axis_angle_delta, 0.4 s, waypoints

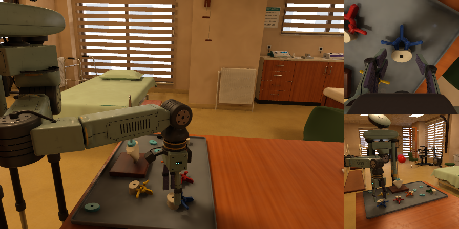R 711 -46 52, 0 0 -100, 54 -84 0, 65. Base. Camera 874 -642 501, -26 91 -32, 96 29 2

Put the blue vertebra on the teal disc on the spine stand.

position: 0.0 0.1 -2.8; rotation: -0.01 0.04 -1.00 0.5
base: 0.0 0.0 0.0
